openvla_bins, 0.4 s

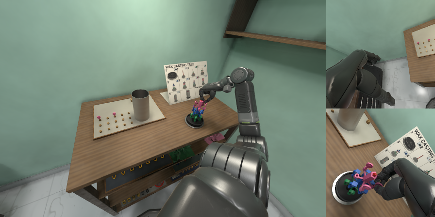R 246 -47 649, -4 71 71, -76 -48 44, 1, tips 15 38 124, 23 54 125, 6 53 125, -10 43 56, -22 42 51. L -283 -56 71, -6 77 63, 75 45 -48, 96, tips 15 12 123, 21 -106 124, 4 -106 125, -13 -107 122, -28 -104 102. Head -49 37. Camera 530, 6 -77 -64

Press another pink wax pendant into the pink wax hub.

128 128 128 128 128 128 5 127 120 131 129 133 130 128 133 130 128 128 128 128 128 128 128 128 128 128 128 128 255 128 128 128 128 128 128 128 128 128 128 128 128 128 128 128 128 128
